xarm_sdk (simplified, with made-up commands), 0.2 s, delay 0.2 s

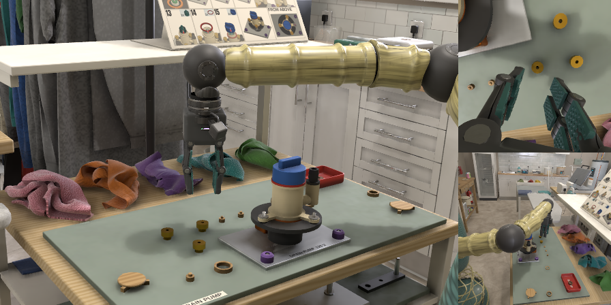R 770 -157 111, 0 0 -100, 64 77 0, 42. Camera -42 660 533, 64 -71 -30, -73 -68 3
arm.set_servo_cartesian([769.8, -157.1, 111.4, -179.8, -0.2, 140.0])
arm.set_gripper_position(318)

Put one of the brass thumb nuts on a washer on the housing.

arm.set_servo_cartesian([769.5, -156.3, 88.2, -179.8, -0.1, 140.5])
arm.set_gripper_position(355)
